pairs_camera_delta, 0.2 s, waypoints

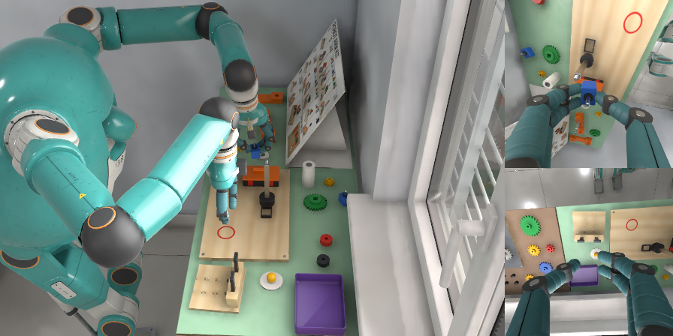R -54 86 1218, 3 76 64, 7 -64 76, 25, tips 0 -21 145, 12 21 146, -12 21 146. L 5 -52 1480, 14 64 75, -99 15 5, 16, tips 0 16 144, 12 -17 146, -12 -17 146. Base. Camera 1114, -3 -76 -65

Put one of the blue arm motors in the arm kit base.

R: position x=+0 y=+0 z=+0 grip=+1 thumb thumb_x=+0 thumb_y=+0 thumb_z=+0 index index_x=+0 index_y=+0 index_z=+0 middle middle_x=+0 middle_y=+0 middle_z=+0 | L: position x=+19 y=+27 z=-30 rotation rx=+0.7 ry=+3.6 rz=+1.1 grip=-15 thumb thumb_x=+0 thumb_y=-26 thumb_z=-13 index index_x=+0 index_y=+21 index_z=-9 middle middle_x=+0 middle_y=+21 middle_z=-9 | base forward=+0 left=+0 turn_left=+0.0
